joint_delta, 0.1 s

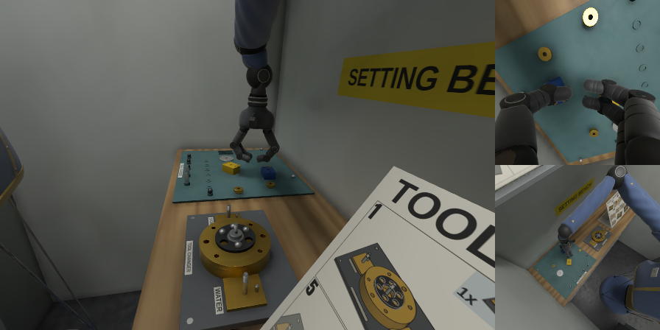R joints 115 22 -120 100 -67 20 31, 780 -65 70, 0 0 -100, -71 71 0, 17, tips 0 -20 159, 15 19 160, -15 19 160. Torso joints 617. Camera 394 -649 328, 49 79 -37, 86 -51 5

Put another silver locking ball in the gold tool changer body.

R483454509433496512497499t500500500i500501500m500500500
